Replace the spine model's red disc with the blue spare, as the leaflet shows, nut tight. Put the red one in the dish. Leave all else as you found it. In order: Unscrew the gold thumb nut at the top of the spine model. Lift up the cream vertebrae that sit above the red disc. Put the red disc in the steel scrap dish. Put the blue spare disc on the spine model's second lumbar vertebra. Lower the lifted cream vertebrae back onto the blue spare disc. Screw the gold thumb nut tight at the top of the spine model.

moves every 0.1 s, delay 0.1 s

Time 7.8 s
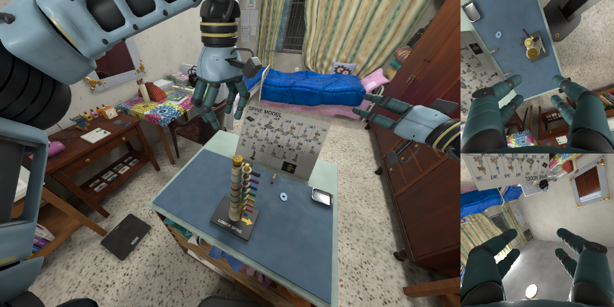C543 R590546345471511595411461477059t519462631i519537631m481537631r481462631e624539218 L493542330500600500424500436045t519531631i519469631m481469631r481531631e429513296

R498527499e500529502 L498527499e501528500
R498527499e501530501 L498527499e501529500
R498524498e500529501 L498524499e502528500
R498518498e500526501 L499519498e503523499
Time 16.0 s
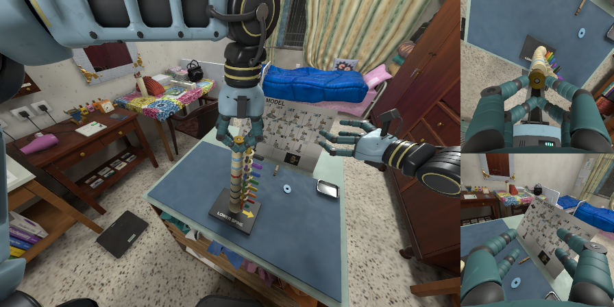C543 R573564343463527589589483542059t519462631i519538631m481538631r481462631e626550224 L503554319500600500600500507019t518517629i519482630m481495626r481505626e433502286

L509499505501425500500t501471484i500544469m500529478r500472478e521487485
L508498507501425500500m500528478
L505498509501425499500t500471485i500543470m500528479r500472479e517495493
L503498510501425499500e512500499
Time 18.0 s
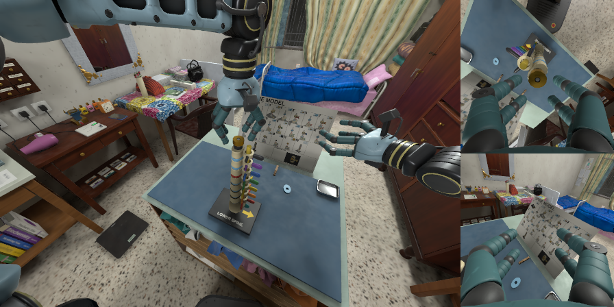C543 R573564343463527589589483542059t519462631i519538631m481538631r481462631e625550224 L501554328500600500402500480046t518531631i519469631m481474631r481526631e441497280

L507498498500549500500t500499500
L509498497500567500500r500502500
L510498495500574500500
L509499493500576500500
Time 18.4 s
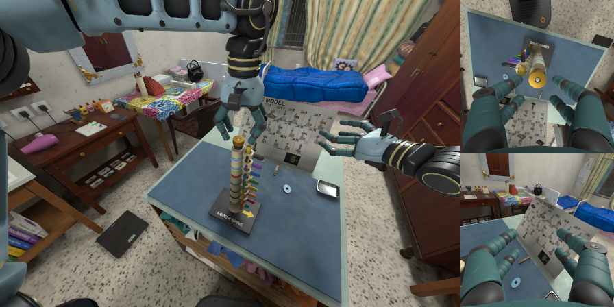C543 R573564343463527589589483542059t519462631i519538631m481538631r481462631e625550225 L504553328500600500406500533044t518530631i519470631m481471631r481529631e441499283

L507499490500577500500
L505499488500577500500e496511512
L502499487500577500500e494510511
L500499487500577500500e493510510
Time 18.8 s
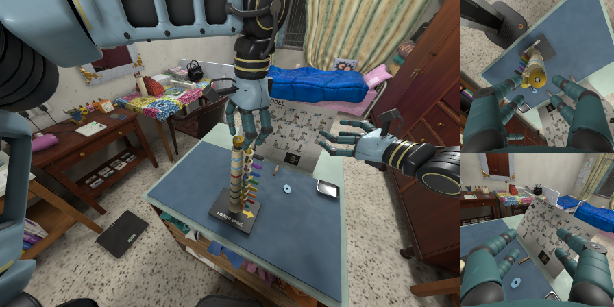C543 R573564343463527589589483542059t519462631i519538631m481538631r481462631e625550224 L507553325500600500466500594044t518530631i519470631m481471631r481530631e439504288

L498500487500577500500e491512511
L495500488500577500500e489513511
L492500489499577500500e488514511
L490500490499577500500e488515511
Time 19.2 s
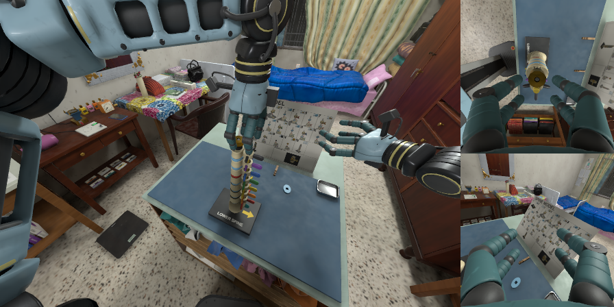C543 R573564343463527589589483542059t519462631i519538631m481538631r481462631e625550224 L506553321500600500552500586044t518530631i519470631m481471631r481530631e436507292

L489500492499577500500e488515511
L488499495500577500500e488516510
L487499497500577500500e488516510
L486500500500577500500e490517510
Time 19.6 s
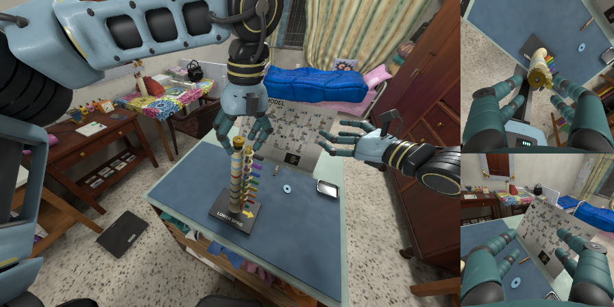C543 R573564343463527589589483543059t519462631i519538631m481538631r481462631e625550224 L503553319500600500599500514044t518530631i519470631m481470631r481530631e432512295

L486500502500577500500e491517510
L488500505500577500500e494517510
L490500507500577500500e496514508
L492500509500577500500e499507504
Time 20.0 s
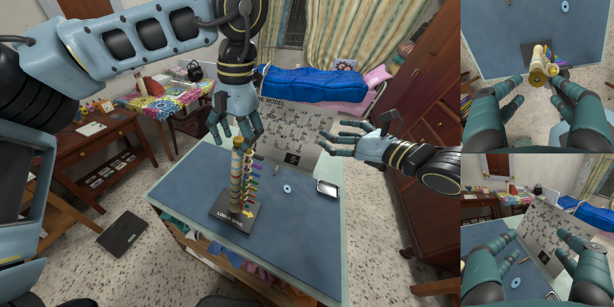C543 R573564343463527589589483542059t519462631i519538631m481538631r481462631e626550224 L499553320500600500573500432044t518530631i519470631m481470631r481530631e429518298

L494500510500577500500e501504502
L497501511500577500500e503501501
L499501511500577500500t500494500i500506500m500506500r500494500e506504503
L502502511500577500500t500488500i500512500m500512500r500488500e509507506
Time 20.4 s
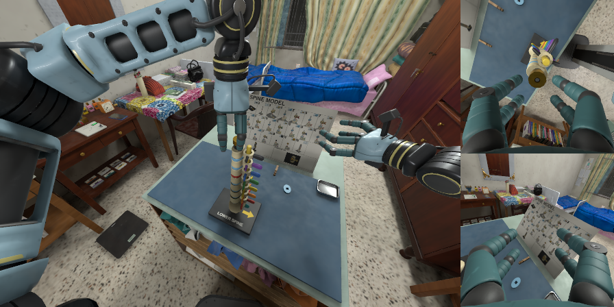C543 R573564343463527589589483542059t519462631i519538631m481538631r481462631e626550224 L498553324500600500494500400044t518530631i519470631m481471631r481530631e428520299

L504501509500573500500t500488500i500513500m500512500r500488500
L504501506501553500500t500497500i500503500m500502500r500497500
L502500502501529500500t500489496i500517494m500517494r500483494
Lt500475487i500537478m500536478r500464479
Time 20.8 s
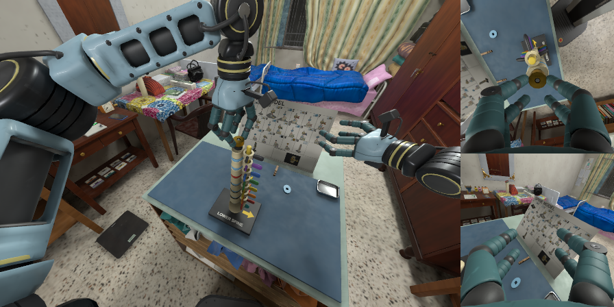C543 R573564343463527589589483542059t519462631i519538631m481538631r481462631e625550224 L499554327500600500427500432025t518521631i519480632m481480631r481520631e431523301

Lt500463476i500549459m500549459r500451460
Lt500463475i500549456m500538464r500462465
Lt500464478i500549459m500534470r500466470
Lt500466479m500533471r500467471
Li500548460m500533472r500467472
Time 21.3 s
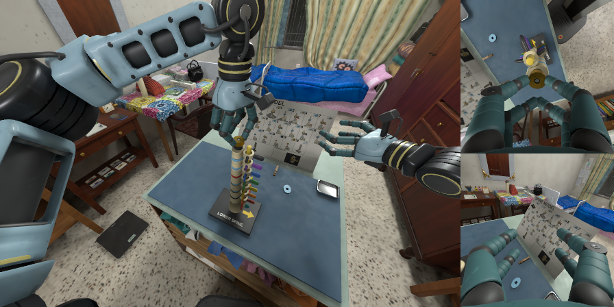C543 R573564343463527589589483542059t519462631i519538631m481538631r481462631e626550224 L500554327500600501424500435019t518517629i519482630m481496625r481505626e431523301

L499498499t500466480i500548462m500532473r500467473
Lt500467480i500547462r500468473
hold
Lt500467481i500547463m500532474r500468474
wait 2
L497497496499475500500
L494497493500451500500t500468482i500546465m500531475r500469475
L494497489500431499500t500469483i500545466m500530476r500470476e492488492
L495498487500424499500i500544467e491485490
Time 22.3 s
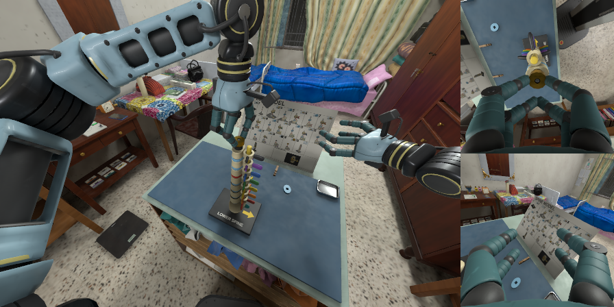C543 R573564343463527589589483542059t519462631i519538631m481538631r481462631e626550224 L499554326499600500448500415019t518517630i519483630m481496626r481505626e431522301

L498498487500422499500m500529477r500471477e494484490
L500498487499422499500t500470484i500544468e497484490
L503497487500423499500m500529478r500471478
L505498488500423499500
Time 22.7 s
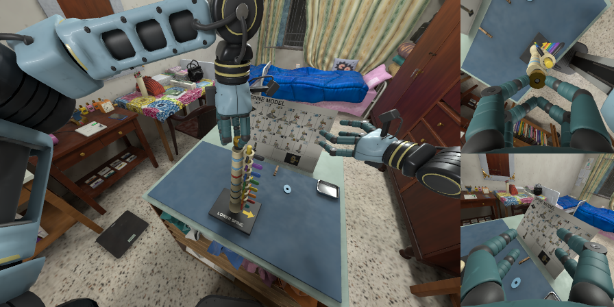C543 R573564343463527589589483542059t519462631i519538631m481538631r481462631e626550224 L498554322500600500533500406019t518517630i519483630m481496626r481505626e428517298

L508498490500423500500
L509498492500422499500e509482488
L511497495500422499500i500543469m500528478r500472478e512481487
L511498497500423499500e513481487
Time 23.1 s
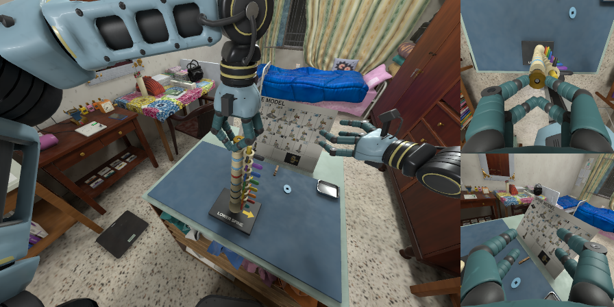C543 R573564343463527589589483542059t519462631i519538631m481538631r481462631e626550224 L501554319500600500594500466019t518517630i519483630m481496626r481505626e430512294

L511498500500423500500e515483488
L511498502500423500500t501471485i500543470m500528479r500472479e516485488
L509498505501423500500e517486488
L508498507501423500500e517487487
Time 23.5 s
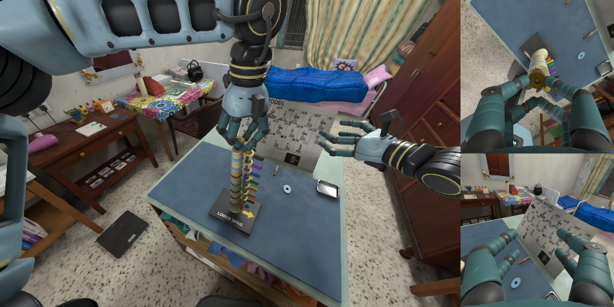C543 R573564343463527589589483542059t519462631i519538631m481538631r481462631e626550224 L505554319500600499586501552019t518517630i519482630m481496626r481505626e434506290

L506498509501423500500e517488487
L503498510501423500500e516488487
L500498511501423500500e515489487
L498498511501423500500
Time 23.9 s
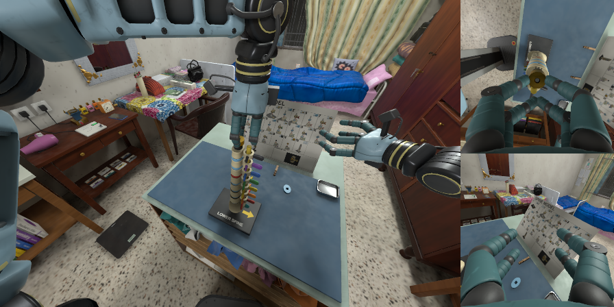C543 R573564343463527589589483542059t519462631i519538631m481538631r481462631e625550224 L507554323500600499514501599019t519517630i519482630m481496626r481505626e440502286

L495498511501423500500
L493497509501423500500m500527480r500473480e507495493
L491498508501423500500e500499498
L489498506500423500500t500478490i500534480m500521486r500479486e497499500
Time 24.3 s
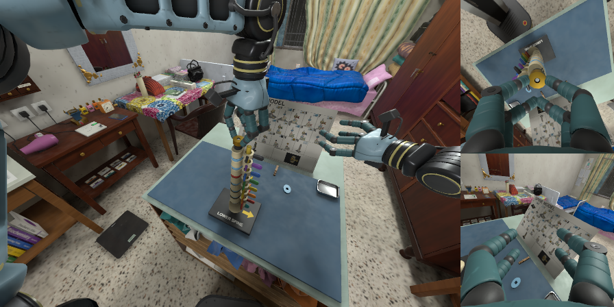C543 R573564343463527589589483542059t519462631i519538631m481538631r481462631e625550224 L506554327500600500432500573019t519517630i519483630m481496626r481505626e443498282

L487498503500423500500t500492497i500513495m500508496r500492496e498496495
L487498501500426500500t500501500i500499500m500499500r500501500
L490498499500447500500t500503500i500497500m500497500r500503500
L494498499500471500500t500505500i500495500m500495500r500505500
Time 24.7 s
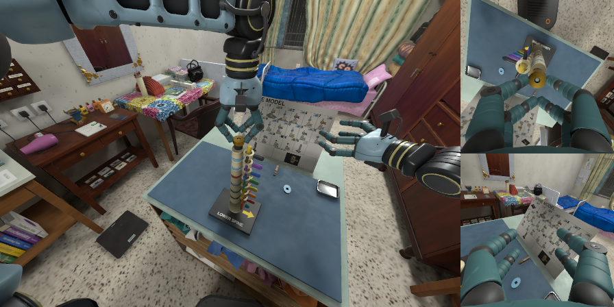C543 R573564343463527589589483543059t519462631i519538631m481538631r481462631e626550224 L502554328500600500400500496023t519519630i519481631m481494627r481507627e442497280

Lt500512500i500488500m500483503r500517503
Lt500512501m500481504r500518504
L499500499t500506501i500493500m500482504r500517504
Lr500511502
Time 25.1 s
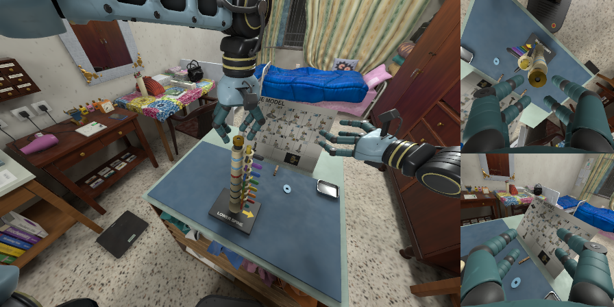C543 R573564343463527589589483542059t519462631i519538631m481538631r481462631e625550225 L502553328500600500402500480044t519531631i519471631m481479629r481521629e442496279

L501500498500513500500m500494501
L505499498500537500500
L508499498500559500500m500498500
L510498497500572500500r500501500
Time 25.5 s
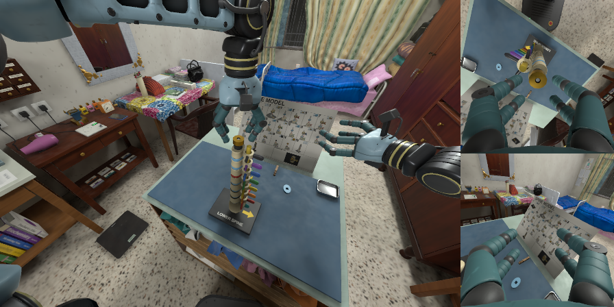C543 R573564343463527589589483542059t519462631i519538631m481538631r481462631e625550225 L503553328500600500400500502044t519530631i519470631m481471631r481529631e442497280

L509498494500576500500
L508499491500577500500e497512514
L506499489500577500500e496511512
L504499488500577500500e495511512
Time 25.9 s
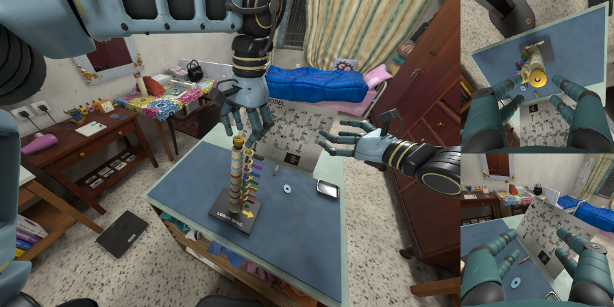C543 R573564343463527589589483542059t519462631i519538631m481538631r481462631e625550224 L506553326500600500437500578044t519530631i519470631m481471631r481529631e441501286

L501499487500577500500e492511512
L499500487500577500500e490512512
L496500488500577499500e489512511
L493500488500577500500
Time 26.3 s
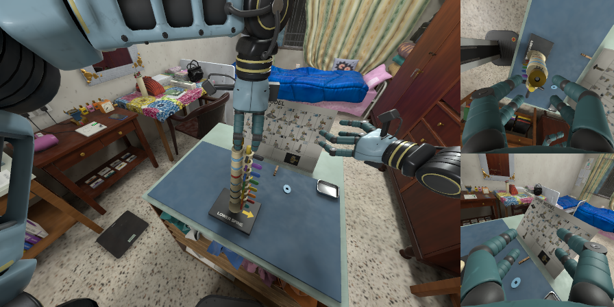C543 R573564343463527589589483542059t519462631i519538631m481538631r481462631e625550224 L507553322500600500521500598044t519530631i519470631m481470631r481529631e438505289

L491499489500577500500
L489499491500577500500
L488500493500577500500
L487500496500577500500e488516511
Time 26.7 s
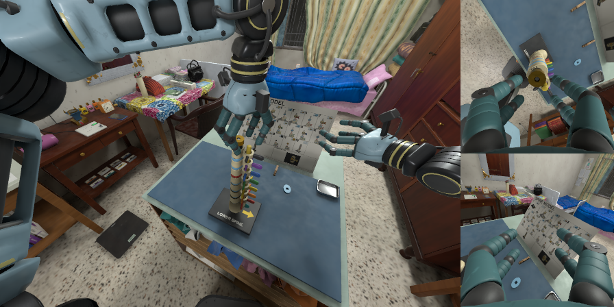C543 R573564343463527589589483542059t519462631i519538631m481538631r481462631e625550224 L505553319500600500589500545044t519530631i519470631m481470631r481529631e434509293

L487500499500577500500e490515510
L487500502500577500500e491515509
L488500504500577501500
L489500506500577500500
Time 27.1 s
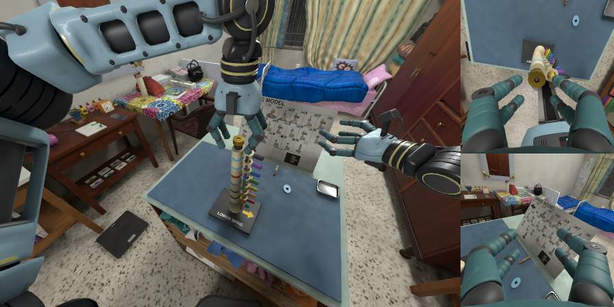C543 R573564343463527589589483542059t519462631i519538631m481538631r481462631e625550224 L501553319500600500591500459044t519530631i519470631m481470631r481529631e430514296

L490500508500577501500e498514509
L493500510500577500500e499507504
L495500510500577500500e502505504
L498501511500577500500e504501501
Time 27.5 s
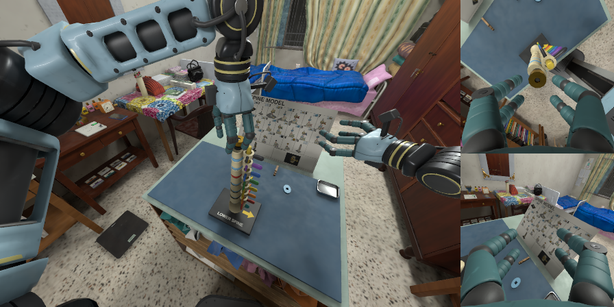C543 R573564343463527589589483542059t519462631i519538631m481538631r481462631e626550224 L498553322500600500526500404044t519530631i519470631m481470631r481529631e428519299

L501501510500577500500t500488500i500511500m500511500r500489500e507503503
L504502510500577500500i500512500e510506505
L504501508500564500500t500488500i500512500m500512500r500489500
L502501505500540500500i500505500m500505500r500496500
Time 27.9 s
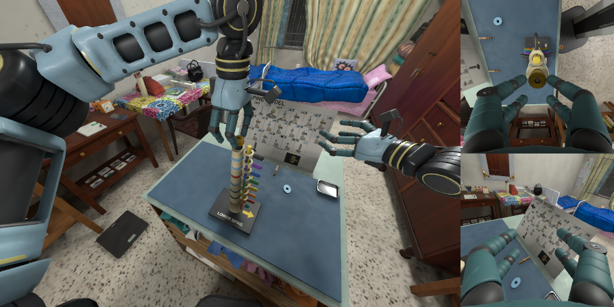C543 R573564343463527589589483542059t519462631i519538631m481538631r481462631e626550224 L499553326500600500442500419026t519520631i519478631m481478631r481521631e430520300

L500500501501518500500t500501499i500505500m500505500r500496500
Lt500491497i500511497m500510497r500490497
L499500499t500477489i500532483m500531484r500469484
Lt500465480i500546466m500543467r500457467
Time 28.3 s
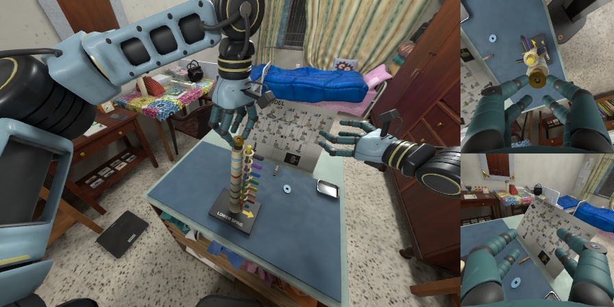C543 R573564343463527589589483542059t519462631i519538631m481538631r481462631e625550224 L499554327500600500424500435022t519519631i519481631m481487630r481514630e431522301

Lt500466479i500546464m500535470r500464470
Lt500468482i500543469m500529477r500471478
Lt499471485i500542472m500526481r500474481
L499500499i500541473m500525482r500474482
Lt500472486i500540474r500475483
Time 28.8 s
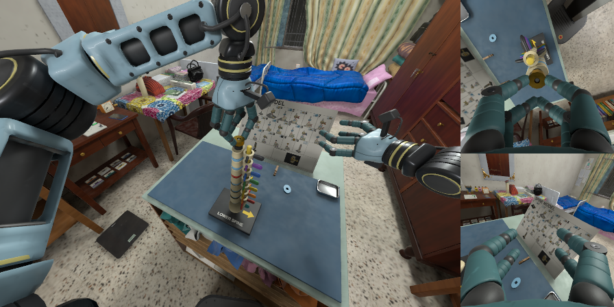C543 R573564343463527589589483542059t519462631i519538631m481538631r481462631e626550224 L500554327500600500424500435019t519517630i519482631m481496626r481505626e431522301

Lt500473487i500539475m500524483r500476484
Lm500523484
Lt500474487i500538476r500477484
Lt500474488i500538477m500522485r500477485
L499500499500496500500i500537477
L496500496500475500500
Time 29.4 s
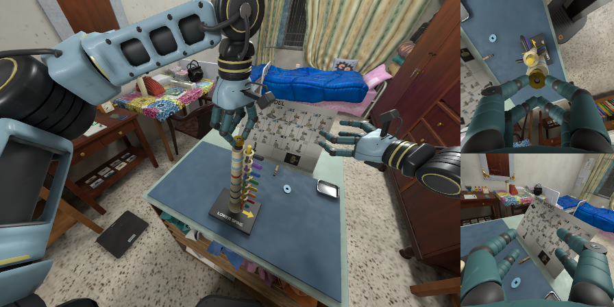C543 R573564343463527589589483542059t519462631i519538631m481538631r481462631e626550225 L500554327500600500424500435019t518517630i519482631m481495626r481505626e431522301

L494500493500452500500i500537478m500522486r500478486
L494500490500433500500e492488492
L495499488500425500500t500475488i500536478m500521486r500479486e493486490
L498499487500423500500t500475489i500536479r500479487e495484489
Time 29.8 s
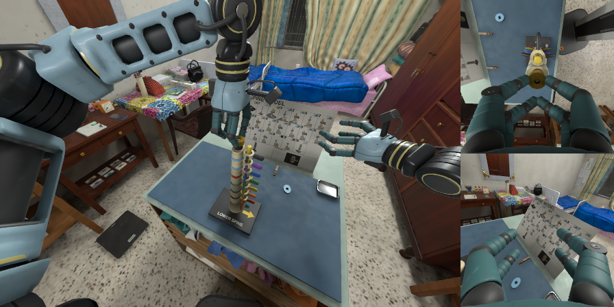C543 R573564343463527589589483543059t519462631i519538631m481538631r481462631e626550224 L498554325500600500467500406019t518517630i519482631m481495626r481505626e429520300

L500500487500423500500t500476489m500520487e497484489
L503500488500423499500r500480487e500484490
L505500489500422499500i500535479e503483489
L507500490500422499500e506483489
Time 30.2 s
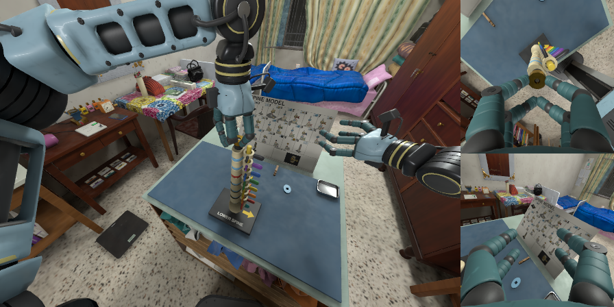C543 R573564343463527589589483542059t519462631i519538631m481538631r481462631e626550224 L499554321500600500553500415019t518517630i519482631m481495626r481505626e428515296

L509500492500423500500e510483488
L510500495500423500500e512483488
L511500497500423500500e514484488
L511500500500423499500t501477490i499535480m500519488r500480488e516484488
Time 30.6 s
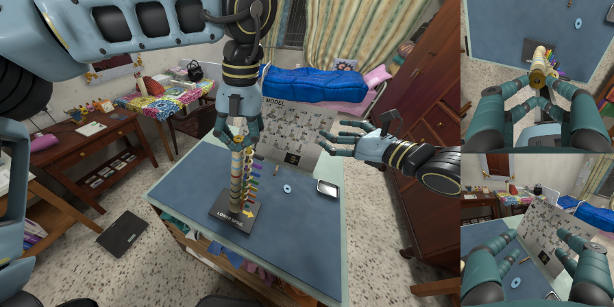C543 R573564343463527589589483542059t519462631i519538631m481538631r481462631e626550225 L502554319499600500599501487019t518517630i519482631m481495626r481505626e431509292

L511500503500423499500
L509499505500423499500
L508499507500422500500
L506500509500422500500e518488487
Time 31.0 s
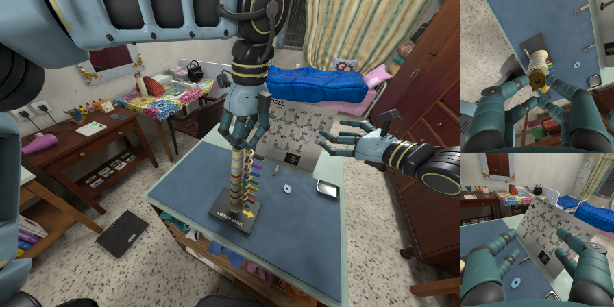C543 R573564343463527589589483542059t519462631i519538631m481538631r481462631e626550225 L506554320500600500572500569019t519517630i519482631m481495626r481505626e436504288

L504500511500423500500e518488486
L501500511501423500500i499534480r500481488
L498499511501423500500
L495500511501423500500e508495493
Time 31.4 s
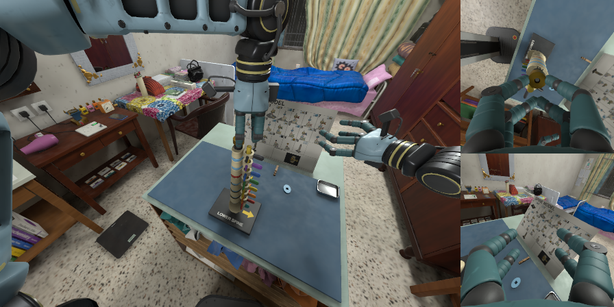C543 R573564343463527589589483542059t519462631i519538631m481538631r481462631e626550225 L507554324500600500492500600019t519517630i519482631m481495626r481505626e442500284

L493499510501423500500e503498498
L491500508501423500500e497501501
L489500506500423500500t500483494i500527487m500514492r500486492e496500500
L488500503500423500500t500494499i500510497m500505498r500495498e497496494
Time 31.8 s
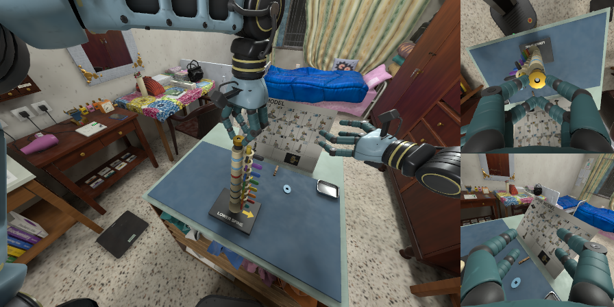C543 R573564343463527589589483542059t519462631i519538631m481538631r481462631e625550225 L505554327500600500417500556019t519518630i519482631m481495626r481505626e443498282

L488500501500427500500t500501500i500499500m500499500r500501500e501492488
L490500500500447500500t500503500i500496500m500497500r500503500
L494500499t500504499i500495500m500495500r500505500
L497499499501490500500t500512500i500487500m500482503r500517503
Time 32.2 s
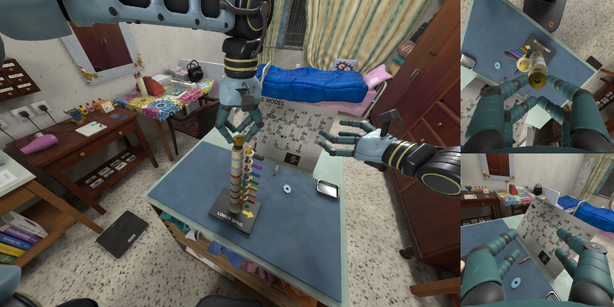C543 R573564343463527589589483542059t519462631i519538631m481538631r481462631e626550225 L502554328500600500401500485025t519521631i519480631m481493627r481508627e443496279

Lt500513500i500490500m500481503r500519503
Lt500507500i500493500m500483503r500517503
Lt500501500i500498500m500489502r500511502
L501499499500513500500
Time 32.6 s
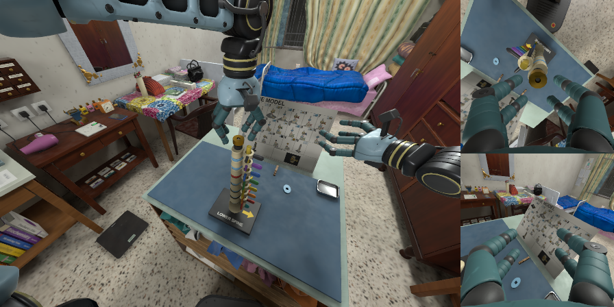C543 R573564343463527589589483542059t519462631i519538631m481538631r481462631e625550224 L502553328500600500402500480046t519532631i519470631m481475630r481525630e443496278

L505499499500537500500
L508499498500559500500
L510499496500572500500m500499500r500501500
L509499494500576500500
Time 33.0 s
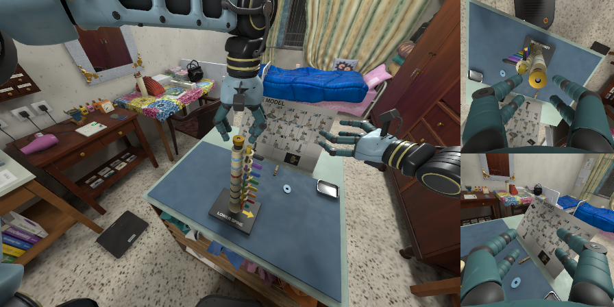C543 R573564343463527589589483542059t519462631i519538631m481538631r481462631e625550225 L504553328500600500403500523044t519530631i519470631m481471631r481529631e442498281

L508499491500577500500
L506499489500577500500e496512513
L504499488500577500500e495511512
L501500487500577500500e493511511
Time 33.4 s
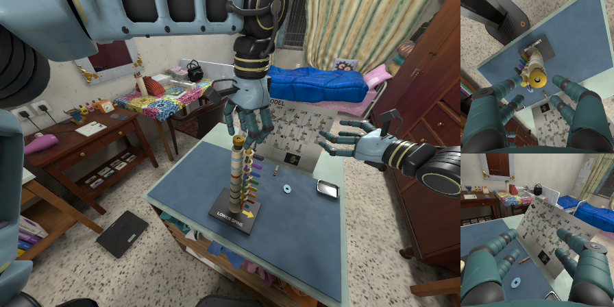C543 R573564343463527589589483542059t519462631i519538631m481538631r481462631e625550224 L507553325500600500456499590044t519530631i519470631m481470631r481530631e440502286

L499500487500577500500e491511512
L496500487500577500500e489512512
L493499488500577500500e488513512
L491499489500577500500e487514512
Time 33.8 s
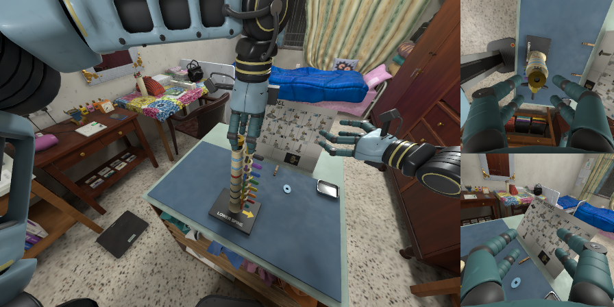C543 R573564343463527589589483542059t519462631i519538631m481538631r481462631e625550224 L507553322500600501542500591044t519530631i519470631m481470631r481530631e437506290

L489499491500577500500e487515511
L488500494500577500500e488516512
L487500496500577500500e489516511
L487500499500577500500e490516511
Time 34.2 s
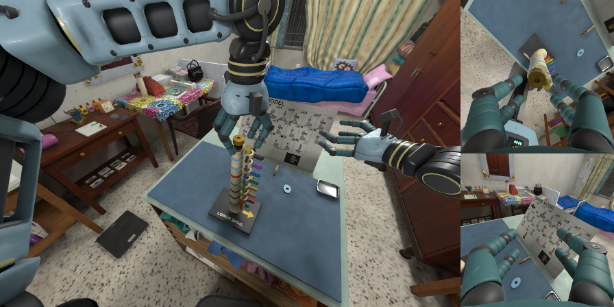C543 R573564343463527589589483543059t519462631i519538631m481538631r481462631e625550224 L504553319500600500597500525044t519530631i519470631m481470631r481530631e432510294

L487500501500577501500
L488500504500577501500
L488500506500577501500
L490500508500577500500e497516509
